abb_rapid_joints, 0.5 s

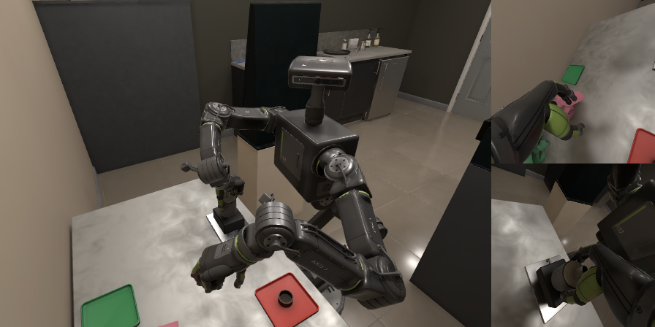R joints 107 -11 -102 69 -48 114 34, 360 54 933, 0 -1 -100, -71 -71 0, 63, tips 14 8 124, 24 86 126, 6 86 126, -10 43 56, -22 42 51. L joints 55 65 -18 99 84 -93 -6, 470 385 999, 0 0 -100, -89 47 0, 50, tips 16 -14 124, 24 -80 125, 6 -80 125, -10 -40 66, -22 -39 60. Torso joints 316. Base. Camera 542 741 1523, -29 -80 -53, -94 34 -1
T_ROB_R: MoveAbsJ [107.5,-10.5,-102.4,69.4,-48.4,113.7,34.2], vmax, fine, tool0;
T_ROB_R: g_MoveTo 63.5;
T_ROB_R: Set_thumb [14.0,7.5,124.3];
T_ROB_R: Set_index [23.8,86.0,125.6];
T_ROB_R: Set_middle [5.6,86.0,125.6];
T_ROB_R: Set_ring [-9.9,42.9,56.2];
T_ROB_R: Set_little [-21.9,41.6,51.0];
T_ROB_L: MoveAbsJ [54.9,65.2,-18.0,98.6,83.5,-93.5,-5.7], vmax, fine, tool0;
T_ROB_L: g_MoveTo 50.4;
T_ROB_L: Set_thumb [15.6,-14.3,124.3];
T_ROB_L: Set_index [23.7,-79.8,125.0];
T_ROB_L: Set_middle [5.9,-79.5,125.3];
T_ROB_L: Set_ring [-10.1,-39.8,66.0];
T_ROB_L: Set_little [-21.8,-39.0,59.6];
Set_torso [315.8];
Set_base [0.0,0.0,0.0];

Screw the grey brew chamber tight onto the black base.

T_ROB_R: MoveAbsJ [109.7,-12.6,-103.0,72.8,-54.5,115.4,19.5], vmax, fine, tool0;
T_ROB_R: g_MoveTo 65.6;
T_ROB_R: Set_thumb [15.0,6.5,124.3];
T_ROB_R: Set_index [23.8,86.9,125.5];
T_ROB_R: Set_middle [6.6,86.9,125.5];
T_ROB_R: Set_ring [-9.9,40.2,65.4];
T_ROB_R: Set_little [-21.5,38.8,58.7];
T_ROB_L: MoveAbsJ [54.7,65.3,-17.8,98.7,83.6,-93.4,-5.7], vmax, fine, tool0;
T_ROB_L: g_MoveTo 50.8;
T_ROB_L: Set_thumb [15.6,-14.2,124.3];
T_ROB_L: Set_middle [5.8,-79.4,125.3];
T_ROB_L: Set_ring [-10.2,-40.1,65.6];
T_ROB_L: Set_little [-21.7,-39.8,58.7];
Set_base [-0.1,-0.1,0.0];
